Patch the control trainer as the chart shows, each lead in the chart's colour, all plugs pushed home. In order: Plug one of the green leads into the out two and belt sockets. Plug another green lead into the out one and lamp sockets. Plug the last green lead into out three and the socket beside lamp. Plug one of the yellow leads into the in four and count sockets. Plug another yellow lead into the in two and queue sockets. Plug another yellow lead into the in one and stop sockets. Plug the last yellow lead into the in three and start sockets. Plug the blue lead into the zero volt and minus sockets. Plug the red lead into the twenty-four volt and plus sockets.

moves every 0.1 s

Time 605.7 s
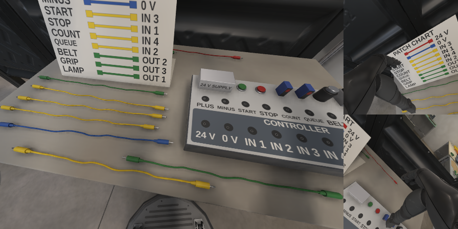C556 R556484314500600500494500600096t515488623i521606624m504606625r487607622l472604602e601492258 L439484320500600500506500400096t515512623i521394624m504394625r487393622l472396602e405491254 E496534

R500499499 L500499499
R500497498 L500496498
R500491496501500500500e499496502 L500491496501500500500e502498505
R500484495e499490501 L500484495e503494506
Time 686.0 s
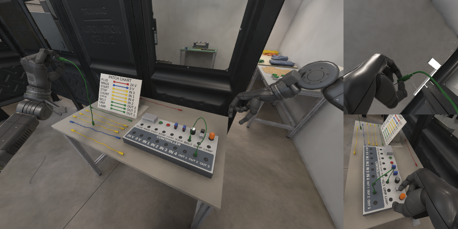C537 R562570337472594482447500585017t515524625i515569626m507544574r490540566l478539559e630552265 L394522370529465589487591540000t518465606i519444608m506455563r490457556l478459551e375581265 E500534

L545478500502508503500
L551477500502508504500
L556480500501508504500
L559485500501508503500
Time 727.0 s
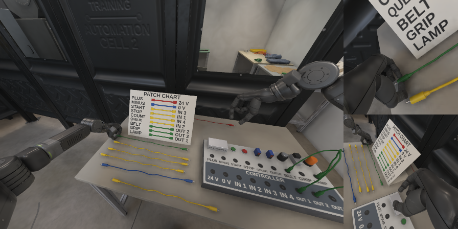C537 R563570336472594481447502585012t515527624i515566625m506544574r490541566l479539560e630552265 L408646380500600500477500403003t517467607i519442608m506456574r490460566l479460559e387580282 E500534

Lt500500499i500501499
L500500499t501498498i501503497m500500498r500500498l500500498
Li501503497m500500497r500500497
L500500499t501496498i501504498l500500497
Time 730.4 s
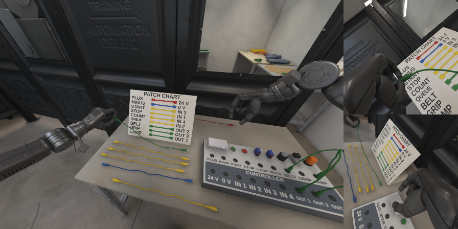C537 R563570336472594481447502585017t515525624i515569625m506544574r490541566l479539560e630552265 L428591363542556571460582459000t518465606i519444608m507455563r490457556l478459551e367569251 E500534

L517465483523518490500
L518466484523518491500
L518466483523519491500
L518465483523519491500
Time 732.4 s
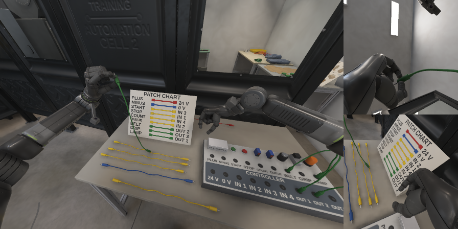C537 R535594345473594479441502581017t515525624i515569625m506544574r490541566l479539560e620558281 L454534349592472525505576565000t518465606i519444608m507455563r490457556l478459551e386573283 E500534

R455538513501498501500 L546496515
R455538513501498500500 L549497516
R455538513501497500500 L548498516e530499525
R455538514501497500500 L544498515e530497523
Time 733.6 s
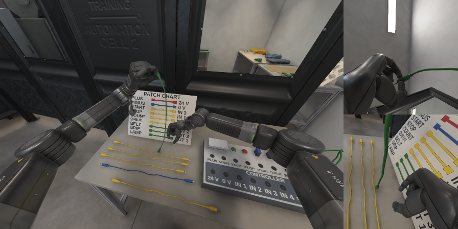C537 R499625356474594478435500576017t515525624i515569625m506544574r490541566l479539560e591573302 L487533361592472526505576565000t518465606i519444608m507455563r490457556l478459551e408573300 E500534

hold
hold
hold
Lt501486493i503515489
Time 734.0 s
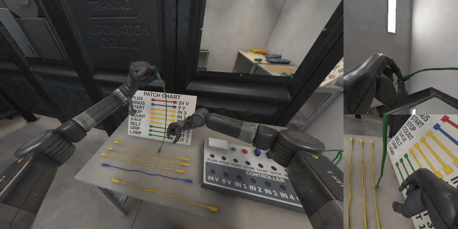C537 R499625356474594478435500576017t515525624i515569625m506544574r490541566l479539560e591573302 L487533361592472526505576565000t518465606i519444608m507455563r490457556l478459551e408573300 E500534

hold
hold
hold
hold
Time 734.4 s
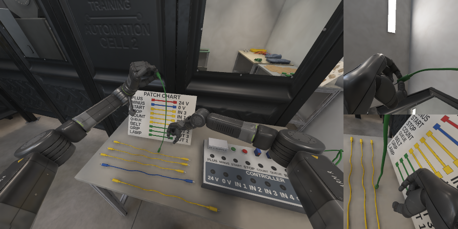C537 R499625356474594478435500576017t515525624i515569625m506544574r490541566l479539560e591573302 L487533361592472526505576565000t517465606i519444608m507455563r490457556l478459551e408573300 E500534

R499501496500506503500t500502500i500499500
R497504493500513507500t500505500i500495500
R495506490499517509500
R494507489499519510500t500501500i500499500
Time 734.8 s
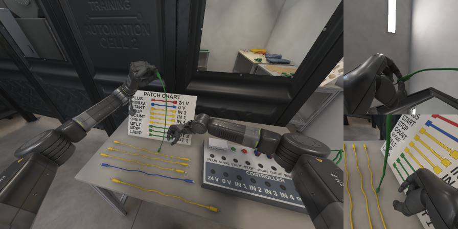C537 R497626354463591482448496585011t515529624i515565625m506544574r490541566l479539560e594574300 L487533361592472526505576565000t517465606i519444608m507455563r490457556l478459551e408573300 E500534

R493507489499520511500t501507498i501493498m500500499r500500499l500500499
R493507489500520511500t500501500i500499500m499500500r500499500l501500500
R492507489500520511500t501505499i501494499m500500499r500500499l500500499
R492507489500520511500t501511497i502489497m500500497r500500497l500501498
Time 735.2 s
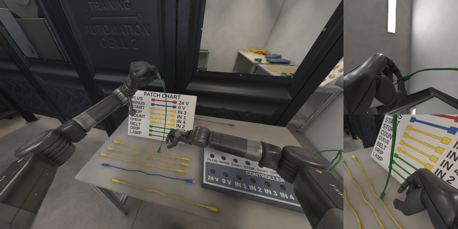C537 R494629350447585493473491596005t516532623i516561625m506544574r490540566l479539559e597584295 L487533361592472526505576565000t517465606i519444608m507455563r490457556l478459551e408573300 E500534

R488508489499519510500t500498501i500501501m500500501r499500500l500500501
R483509491499516509500m500500501r500500501l500500501
R479507494500510506500i498508502
R478504496
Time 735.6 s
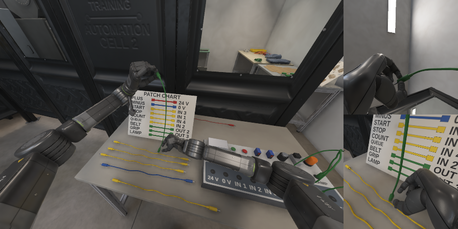C537 R487632348438579503492490599008t515530624i516563625m506544574r490540566l478539560e593598291 L487533361592472526505576565000t517465606i519444608m507455563r490457556l478459551e408573301 E500534

R485501498
R494500499
hold
R501499499
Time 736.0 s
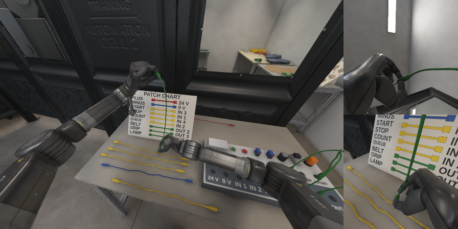C537 R484633348438579503492490599009t515530625i515563625m506544574r490540566l478539560e589600291 L487533361592472526505576565000t517465606i519444608m507455563r490457556l478459551e408573300 E500534

hold
Rt500506500i501496500
hold
Rt499506500i500496500
Rt500505500i500496500
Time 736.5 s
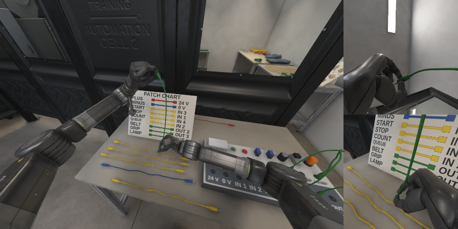C537 R484633348438579503492490599002t515535625i516559625m506544574r490540566l478539560e589600291 L487533361592472526505576565000t517465606i519444608m507455563r490457556l478459551e408573300 E500534

Rt500505500i500496500
Rt500505500i500496500
Rt500503500i500498500
Rt500505498i501495498r500500499
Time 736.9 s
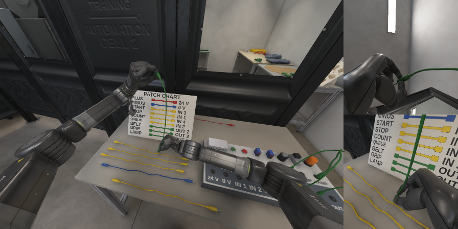C537 R484633348438579503492490599000t515538625i516557626m506544574r490540566l478539560e589600291 L487533361592472526505576565000t517465606i519444608m507455563r490457556l478459551e408573301 E500534

Rt501509496i502491496m500500497r500500497l501500497
Rt501513495i502487495
Rt501514496i502487496m500500497r500500497
Rt501513496m500500497r500500497l501500497
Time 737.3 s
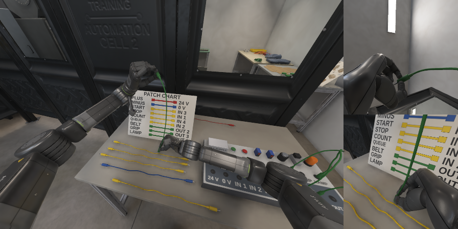C537 R485633348438579503492490599000t515539624i516556625m506544572r490540563l479539557e589600291 L487533361592472526505576565000t517465606i519444608m507455563r490457556l478459551e408573300 E500534

Rm500500497
Rm500500497r500500497
Rm500500497r500500497l500500498
hold
Rm500500497r500501497l500501498
hold
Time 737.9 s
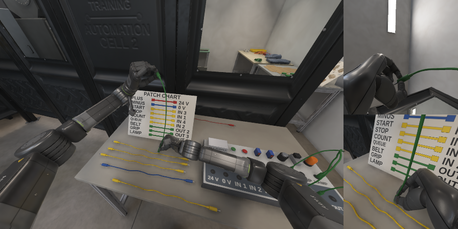C537 R484633348438579503492490599000t515539625i516556626m506544565r491541557l479540552e589600291 L487533361592472526505576565000t517465606i519444608m507455563r490457556l478459551e408573301 E500534

Rm500500497l500501499
R500496499 L497497499
R501484499500499499500m500501498r499501499l500501499e503488507 L483488504499499500500
R502469498500497498500e506477512 L469476509499497499500
R503453498501492496500e509463517 L467463509498495499500
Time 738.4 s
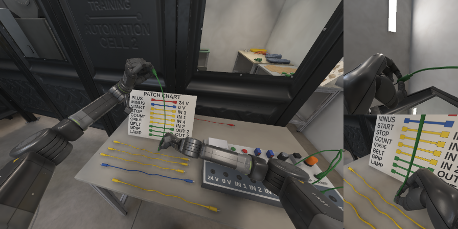C537 R485629348439579503492490599000t515539625i516556626m507545563r490541557l479541552e590596293 L483530362592472527505576564000t517465606i519444608m507455563r490457556l478459551e406571300 E500534

R504446496501487494500e510454518 L475456505498494498500t502486494i504516488
R506441496501484493500r500502499l500501499e510448517 L483451501497493498500
R507441495500483492500e508448514 L487450500497493498500
R507441495501483492500e504450512 L488450499497492498500
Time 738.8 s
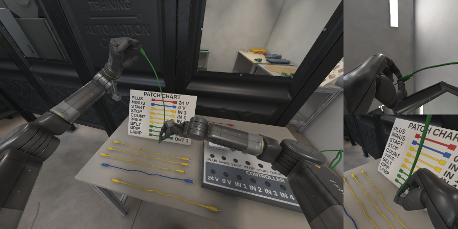C537 R487607346447584493472490595000t515539625i516556626m507545563r490543556l478542551e594578299 L473512365589471536501579562000t518465606i519445608m507455563r490457556l478459551e401564298 E500534

R507440496501483492500 L489447498497492498500
R506441495500483492500 L490447498497492498500
R506441495500482492500 L492447498497493498500
R506441494501482492500 L493447498498494498500
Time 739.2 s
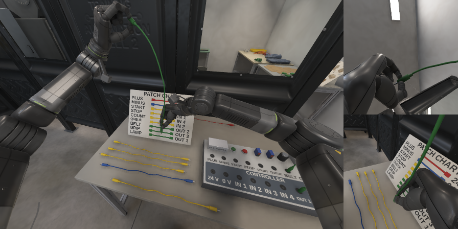C537 R490585344459590483450494586000t515539625i516556626m507545563r490543556l478542550e594561303 L468492366584470546497581558000t518465606i519445608m507455563r490457556l478459551e398555296 E500534

R506443495501483492500 L493448497498495499500e500471498
R505447494500484493500 L493451498499496499500
R505454495500486494500 L493458498499496499500
R503471496500491496500 L496474499
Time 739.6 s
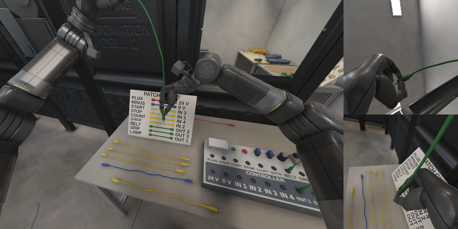C537 R492567343471593477434498575000t515539625i516556626m507545563r490543556l478542550e589549305 L465475366581470550495582557000t518465606i519445608m507455563r490457556l478459551e399545296 E500534

R502487498
L501498499
hold
hold
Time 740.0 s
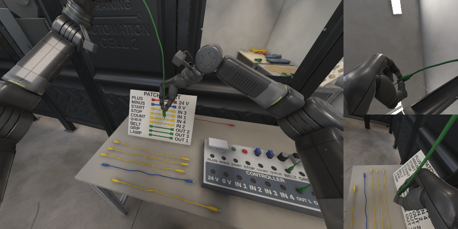C537 R493562342475594476430500572000t515539625i516556626m507545563r490543556l478542550e588547305 L465471366580470552495583556000t518465606i519445608m507455563r490457556l478459551e399543296 E500534

R501499499
hold
L502498498
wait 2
L501499498
hold
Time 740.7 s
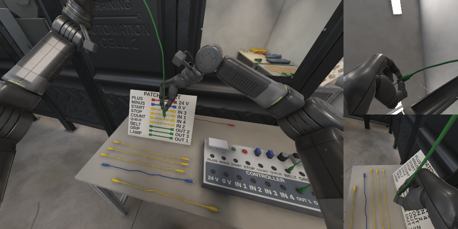C537 R493562342475594476430500572000t515539625i516556626m507545563r490543556l478542550e588548305 L465471365580470552495583556000t518465606i519445608m507455563r490457556l478459551e399543296 E500534

hold
L501499498 B500498498
B499492494
B498483487
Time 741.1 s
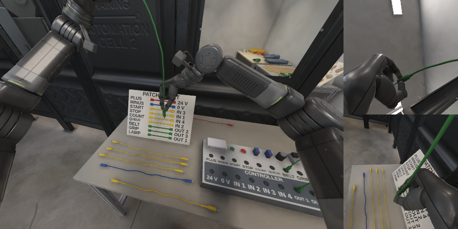C537 R493562342475594476430500572000t515539625i516556626m507545563r490543556l478542550e589548305 L465471365580470552495583556000t518465606i519445608m507455563r490457556l478459551e400543296 E500534

B498473479
B497465472
B495457466
B494450461
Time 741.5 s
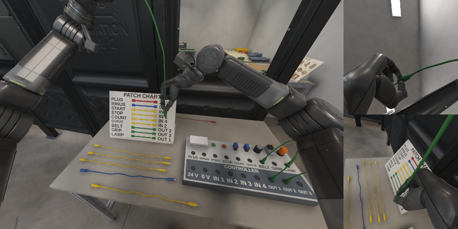C538 R494562342475594475430500572000t515539625i516556626m507545563r490543556l478542550e585548306 L466471365580470552495583556000t518465606i519445608m507455563r490457556l478459551e397543294 E500534

B494444457
B493439453
B492434449
B491433447
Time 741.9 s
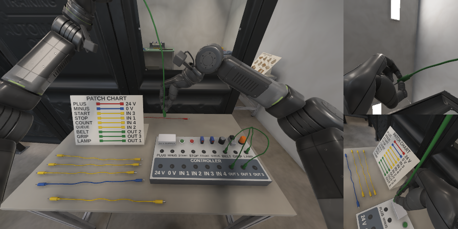C538 R493562342475594476430500572000t515539625i516556626m507545563r490543556l478542550e583548306 L465471365580470552495583556000t518465606i519445608m507455563r490457556l478459551e395543294 E500534

B491431445
B491430445
B491432446
B491434448
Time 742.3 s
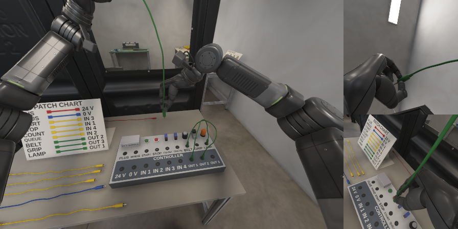C538 R493562342474594476430500572000t515539625i516556626m507545563r490543556l478542550e587547305 L465471365580470552495583556000t518465606i519445608m507455563r490457556l478459551e399543295 E500534

B492438451
B494443456
B495450461
B495456466
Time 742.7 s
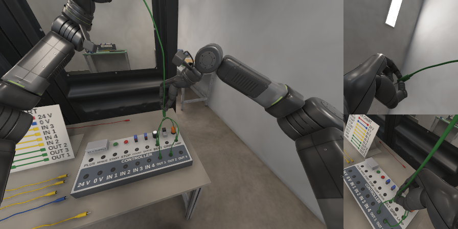C537 R492562342474593476430499572000t515539625i516556626m507545563r490543556l478542550e586548305 L465470365580470552494582556000t518465606i519445608m507455563r490457556l478459551e398543296 E500534

B496463471
B497472478
B498481485
B499490492
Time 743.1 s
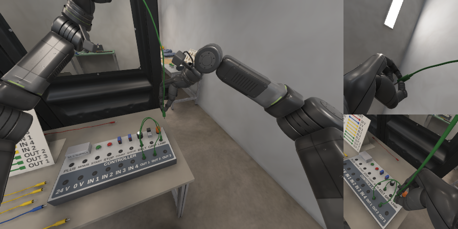C537 R492562342474593476430499572000t515539625i516556626m507545563r490543556l478542550e586548305 L465470365580470552494582556000t518465606i519445608m507455563r490457556l478459551e398544296 E500534

hold
hold
hold
hold
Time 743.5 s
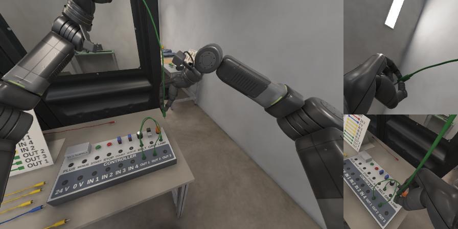C537 R493562342475594476430500572000t515539625i516556626m507545563r490543556l478542550e588548305 L465471365580470552495583556000t518465606i519445608m507455563r490457556l478459551e400543296 E500534

hold
R502512499 L502514501501501501500t501487494i504516487
R500526499 L498529505
R499539500 L496542507502501502500
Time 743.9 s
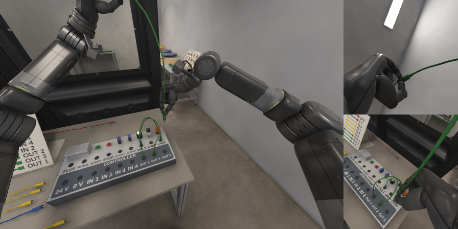C537 R493566342475594476430500572000t515539625i516556626m507545563r490543556l478542550e588550305 L464476366581470551494582557000t518465606i519445608m507455563r490457556l478459551e398546296 E500534

R499541500 L497542505503502502500
R500543499 L499543503503503503500
R501543498e506522497 L500543502503503503500
R501544499e504522497 L500543502503503503500
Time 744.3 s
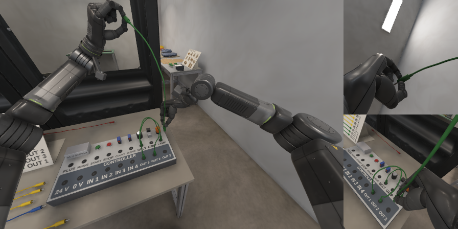C537 R492585342475594476430500572000t515539625i516556626m507545563r490543556l478542550e590559304 L463495368583471547494580560000t518465606i519445608m507455563r490457556l478459551e398554296 E500534

R500544499e503521497 L500544503503502503500
R500543499 L500543503503502503500
R500544499501499500500 L500544502502502503500
R500543499 L500545501502502502500
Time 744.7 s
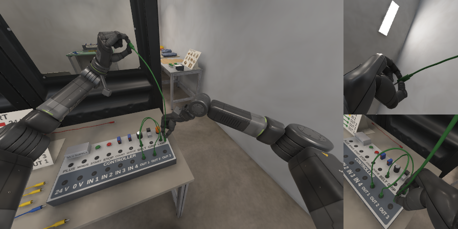C537 R492602342475594476430500571000t515539625i516556626m507545563r490543556l478542550e592568303 L463512370585472544492577563000t518465606i519445608m507455563r490457556l478459551e398562296 E500534

R501541499 L501545500502502502500e502516499
R501535499 L502543500502502502500
R501528499 L503536499
R501515499 L503522498501501501500
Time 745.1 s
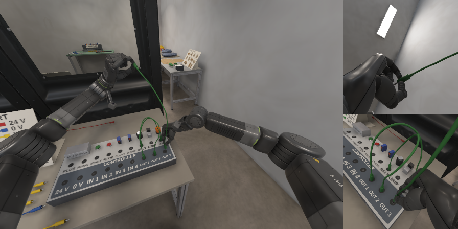C537 R492616342475594476430500571000t515539625i516556626m507545563r490543556l478542550e592575301 L463529370587473542492576565000t518465606i519445608m507455563r490457556l478459551e399568295 E500534

R501506499 L502509498
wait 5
L501498499
hold
L501498499
